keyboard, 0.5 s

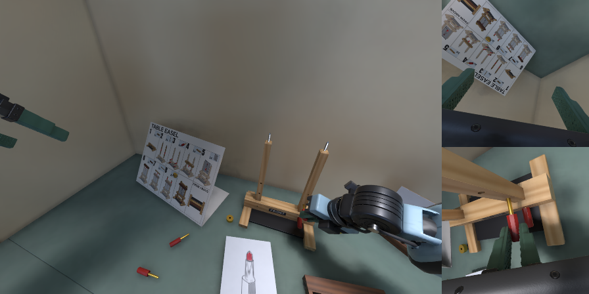R 268 438 306, -17 84 51, 87 37 -32, 13. L -362 140 266, 14 81 57, -99 15 4, 110. Base. Camera 546, 0 52 86, 100 0 0

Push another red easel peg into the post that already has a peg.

R> d4 f1 w11 x13
